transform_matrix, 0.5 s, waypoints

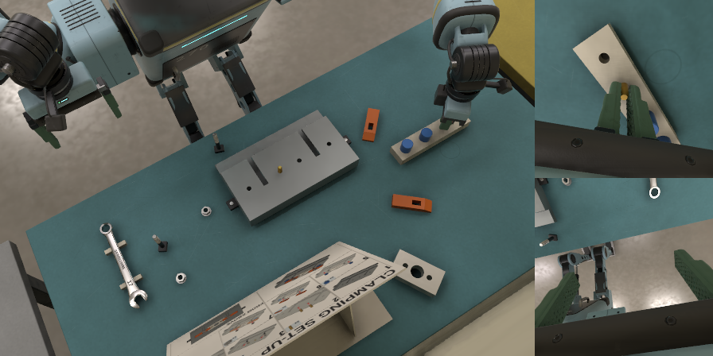R 343 -336 296, 0 0 -100, 0 -100 0, 110. L 596 364 44, 1 0 -100, 71 -70 1, 9. Base. Camera 928 -245 1002, -40 17 -90, 51 86 -6
right matrix: 1.000 0.000 0.000 0.343 0.000 -1.000 0.000 -0.336 0.000 0.000 -1.000 0.296; gripper: 0.110
left matrix: 0.705 0.709 0.008 0.596 0.709 -0.705 -0.003 0.364 0.003 0.008 -1.000 0.044; gripper: 0.009
base: 0.000 0.000 0.000

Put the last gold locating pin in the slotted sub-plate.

right matrix: 1.000 0.000 0.001 0.343 0.000 -1.000 0.000 -0.336 0.001 0.000 -1.000 0.296
left matrix: 0.705 0.709 0.009 0.579 0.709 -0.705 -0.004 0.307 0.004 0.009 -1.000 0.108; gripper: 0.008
